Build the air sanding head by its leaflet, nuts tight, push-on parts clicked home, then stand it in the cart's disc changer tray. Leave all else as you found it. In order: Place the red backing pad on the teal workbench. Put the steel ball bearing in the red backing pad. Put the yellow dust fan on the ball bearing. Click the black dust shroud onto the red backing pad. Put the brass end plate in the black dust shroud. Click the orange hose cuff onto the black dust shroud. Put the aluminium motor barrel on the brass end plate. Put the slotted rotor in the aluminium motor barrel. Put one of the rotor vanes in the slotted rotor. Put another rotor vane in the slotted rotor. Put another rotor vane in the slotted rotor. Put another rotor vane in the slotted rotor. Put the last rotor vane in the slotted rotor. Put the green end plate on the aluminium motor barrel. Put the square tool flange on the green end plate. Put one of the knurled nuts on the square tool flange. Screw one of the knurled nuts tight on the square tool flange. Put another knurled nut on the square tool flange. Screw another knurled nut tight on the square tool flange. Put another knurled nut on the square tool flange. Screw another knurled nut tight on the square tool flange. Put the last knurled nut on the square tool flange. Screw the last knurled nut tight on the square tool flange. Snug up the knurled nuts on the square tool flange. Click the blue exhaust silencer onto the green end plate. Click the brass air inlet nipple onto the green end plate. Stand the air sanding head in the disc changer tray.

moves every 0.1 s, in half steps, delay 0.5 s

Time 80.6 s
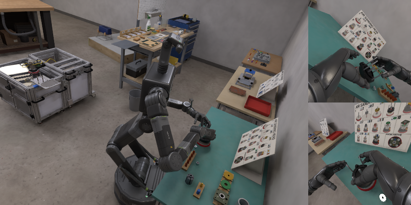C535 R624728511510559580598506483080t515504627i527602625m497595631r486607622l472604602e547703414 L625735538498509400400500502096t515512623i521394624m504394625r487393622l472396602e527731608

hold
hold
R503500501
R503494501
R503488501
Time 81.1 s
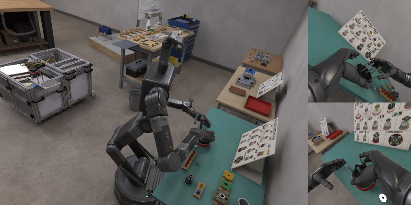C535 R624732511511559580598506483080t517504627i529602625m497594631r485607622l472604602e546705415 L625735538498509400400501502096t515512623i521394624m504394625r487393622l472396602e527731608

R502484499
Rt503516501m498496501
R500492500t505515501
Rm498498500
hold
hold
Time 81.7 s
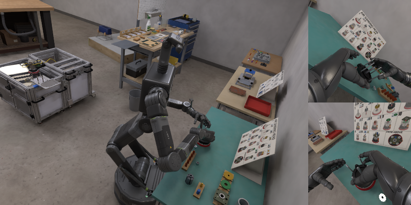C535 R624731511510560580598506483078t515504627i528602625m496592631r485607622l472604602e547704415 L625735538498509400400500502096t515512623i521394624m504394625r487393622l472396602e527731608

hold
hold
hold
hold
hold
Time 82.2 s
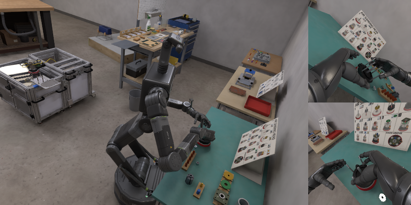C535 R624730511510560580598507483075t515505627i527603625m495587632r486607622l472604602e547704414 L625735538498509400400500502096t515512623i521394624m504394625r487393622l472396602e527731608

hold
hold
R500504500
R500508500
R500506500
